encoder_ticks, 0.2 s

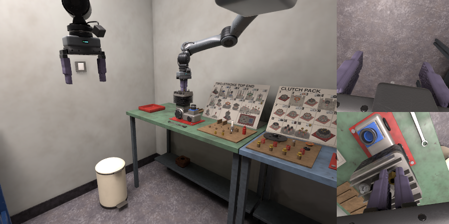R joints 50 29 -51 55 -81 -37 120, 553 -291 232, 0 0 -100, 33 94 0, 12. L joints 8 84 -22 117 -80 -11 118, 325 458 361, 0 0 -100, 0 -100 0, 94. Torso joints 699. Base. Camera -265 686 403, 68 -68 -25, -71 -70 -1
2617,2377,1470,2669,1125,1628,3412,12,2141,3007,1796,3380,1136,1919,3386,94,699,0,0,2048

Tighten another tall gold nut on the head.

2626,2387,1441,2676,1136,1655,3306,27,2141,3006,1796,3381,1136,1918,3387,94,698,0,0,2048
